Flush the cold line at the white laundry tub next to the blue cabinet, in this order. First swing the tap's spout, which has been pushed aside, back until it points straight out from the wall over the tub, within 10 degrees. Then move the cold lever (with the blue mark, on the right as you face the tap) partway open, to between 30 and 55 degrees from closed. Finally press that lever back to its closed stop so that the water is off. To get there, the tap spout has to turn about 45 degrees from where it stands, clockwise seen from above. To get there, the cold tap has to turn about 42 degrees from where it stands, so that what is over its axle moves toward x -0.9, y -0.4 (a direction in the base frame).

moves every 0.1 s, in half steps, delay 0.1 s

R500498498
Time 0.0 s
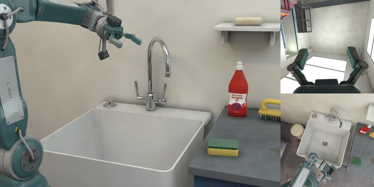C516 R491542514568538437567503574070

B505497500
B516491500
B530484500
B539479500
B539479500
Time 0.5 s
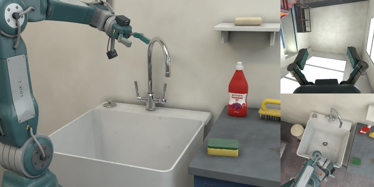C516 R500541517568538437567503574070

B531483500
B517491500
hold
hold
hold
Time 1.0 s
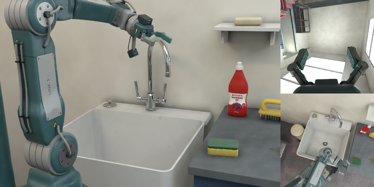C516 R514542519568539437567504574070

hold
hold
hold
R503496508512494495500 B500500500
R508496521525488489500
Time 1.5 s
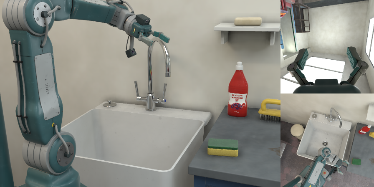C516 R513542520568538438567502575070

R509494533537482488500
R510494541545480489500
R513494549553478490500
R516496557560474494500
R515496563564474499500
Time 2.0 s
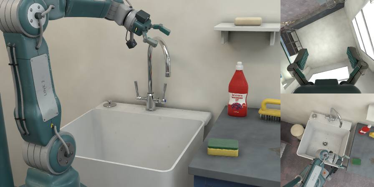C516 R516541532581550469551464578070

R513494565565476507500
R513496569564478515500
R516498573563478522500
R514500579559480528500
R512500581556480536500
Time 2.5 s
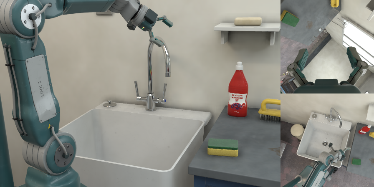C516 R520541551575563519545429555070

R513500585551482543500
R513502589547484547500
R512506595540484554500
R512508599532486559500
R511514605525486562500
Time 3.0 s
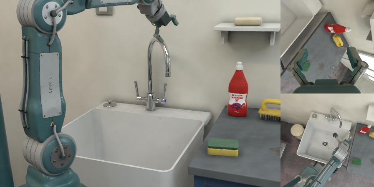C516 R523543576539572557570437532070

R507520610517486565500
R505528608508488561500
R501532604500490556500
R498536595495492547500
R495538583494492539500
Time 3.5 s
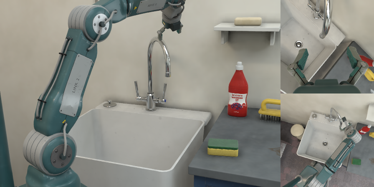C516 R525550605493576564592480535070

R491538567495494529500
R490538555496496521500
R489534545497498510500
R492530535
R493522525500500502500
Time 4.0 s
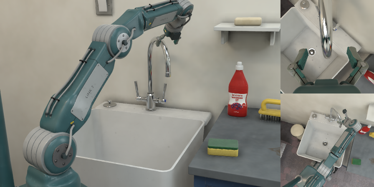C516 R523561622475576560592500538070

R494518517
R495510507
hold
hold
hold
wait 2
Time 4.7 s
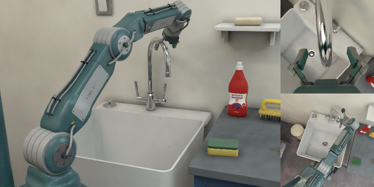C516 R522565626475576560592500538070

R501492494
hold
hold
hold
R499508494502500500460
R501518492502500500460
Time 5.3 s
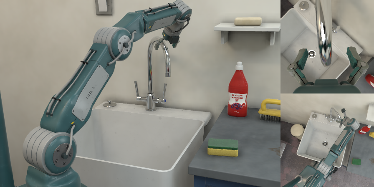C516 R522564625475576560592500538070

R501512492500500500460
R500502496500500500460
R493496495500504500460
R485496492500512500473
R473496491500518500500
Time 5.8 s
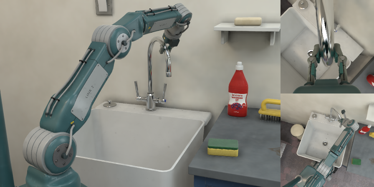C516 R522567624476575561593500537022

R467498489500520500500
R461498490500524500500
R455498491500528500500
R453498491500528500500
R451498493500528500500
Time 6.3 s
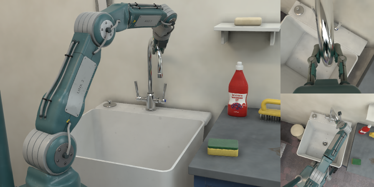C516 R513567622490575565599500515022

R449498497498528500500
R452498501498528500500
R454498503500526500500
R456498505500524500500
R460498506500522500500
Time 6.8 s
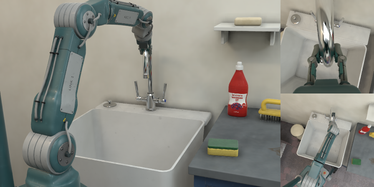C516 R501567621509575565599500486022

R464498506500520500500
R470498505498516500500
R474498505498514500500
R478498504498510498500
R484498504500508498500
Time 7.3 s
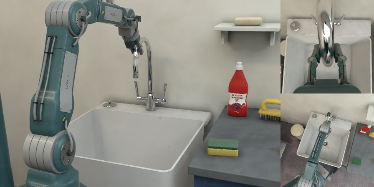C516 R493567624522575562594500466022

R490498501
hold
hold
R498496496498496500516
R497492492
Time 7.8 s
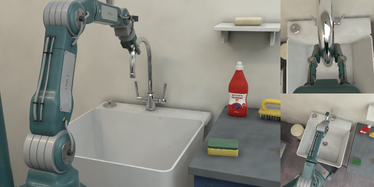C516 R491567624526575561592500461022

R496482484
R497472474
R504462461
R515456452
R543470451500498502500
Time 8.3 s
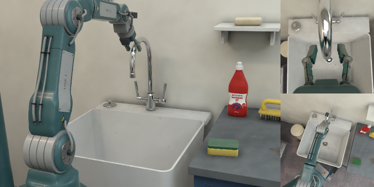C516 R490562620525575561593500463038

R570494459502496504500
R580522478503496508500
R578544500503494510500
R571560523505492510500
R560566536505492510500
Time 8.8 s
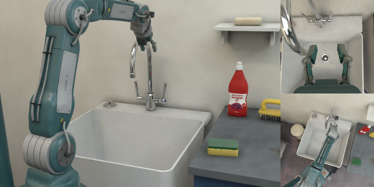C516 R507564612518576563594506466038

R547570545503494508500
R538568552505496508500
R530568557505496506500
R523566562502496504500
R513566567502498504500
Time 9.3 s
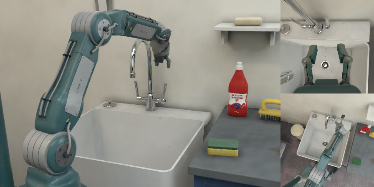C516 R520584626509574566595514472038

R509564567
R507558564502498502500
R502552558
R499546552
R501538546
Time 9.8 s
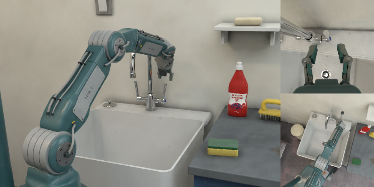C516 R523603646505574567595517474038

R500532536
R499528530
R501522524
R502516516
R501506506
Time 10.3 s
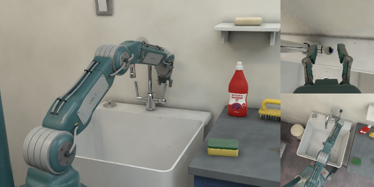C516 R523612655505574567595517474038

hold
hold
hold
R502496496500502500462
R503498494
hold
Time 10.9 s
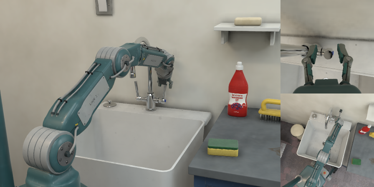C516 R523613656506574567595517473038

R499496494
R497496490504500498500
R494496483506498497500
R489498473508496495500
R487502467508496495500
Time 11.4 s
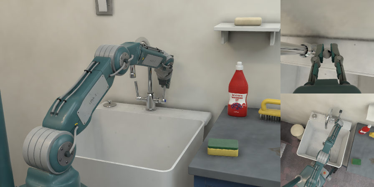C516 R523613654508572569595515474013

R486506465510496495500
R486508463508496495500
R486512463508496497500
R487514467506496497500
R489514471506496497500
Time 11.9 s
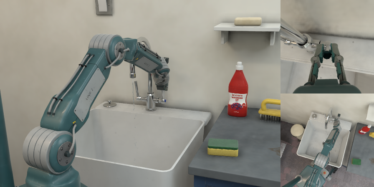C516 R521615648512564576597508478013

R491516473504496498500
R491516475502496500500
R494514479502496502500
hold
R497506488498498504500
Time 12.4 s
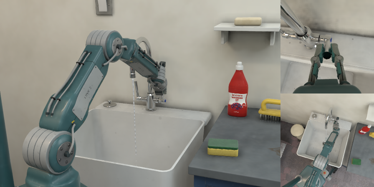C516 R519617644515559580598503480013

hold
hold
hold
hold
hold
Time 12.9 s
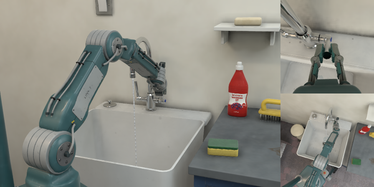C516 R519618643515559580598503480013

hold
hold
hold
R499500494495498509500
R502494502493498511500
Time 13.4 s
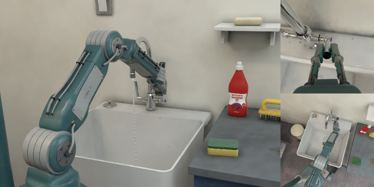C516 R519618643515559580598503480013

R505488510491500513500
R508484517491500513500
R511480525493500513500
R513480531493500513500
R513482531493500513500
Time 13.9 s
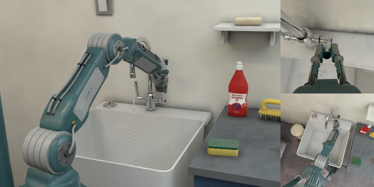C516 R520616646512567573597509477013

R513486531495502511500
R511490527497502510500
R508492523497502510500
R508494517497502508500
R508496515499502506500
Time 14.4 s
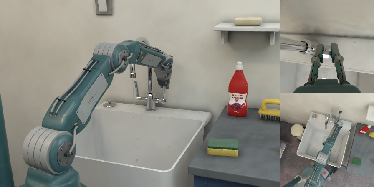C516 R523613653508573568595514473013

R505496512499502506500
R505498508
R503498506
hold
hold
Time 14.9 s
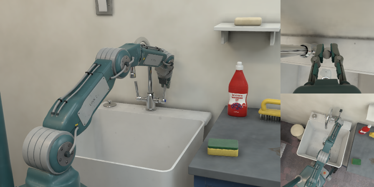C516 R524613655507575565595516472012

R502496504502500504526
R502492502
R499482494
R498468484500500500500
R501452470500496496500
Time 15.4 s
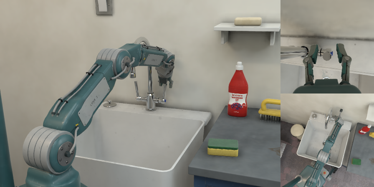C516 R524612656506575566594517472039

R501442456499494494500
R504436439497492490500
R505436429497490488500
R508438421497490488500
R509442417497492490500
